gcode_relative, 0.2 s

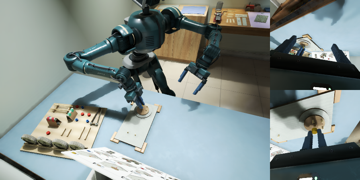R 379 -353 66, 36 20 -91, -48 88 1, 16. L 485 -107 127, -10 -56 -82, 98 -18 0, 110. Base. Camera 825 -676 712, -61 40 -69, 61 79 -9

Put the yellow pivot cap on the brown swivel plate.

T1 G91 G1 X0.4 Y1.2 Z-6.7 A0.0 B0.0 C0.0 S0.3
